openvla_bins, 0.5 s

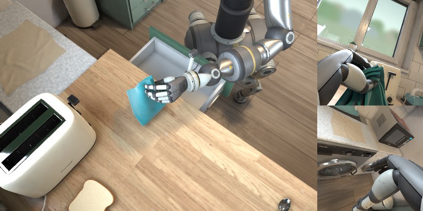R -137 -586 931, 3 43 90, -100 10 -1, 81, tips 13 -10 103, 18 89 104, 3 89 105, -11 90 102, -24 88 86. L -30 -56 739, -97 1 23, 19 -52 84, 7, tips 10 -30 104, 18 -48 105, 3 -49 105, -11 -44 103, -23 -44 92. Camera 1696, -4 -43 -90

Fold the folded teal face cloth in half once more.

128 128 128 128 128 128 255 128 128 128 128 128 128 128 128 128 128 128 128 128 128 128 136 121 159 118 129 130 0 128 128 128 128 128 128 128 128 128 128 128 128 128 128 128
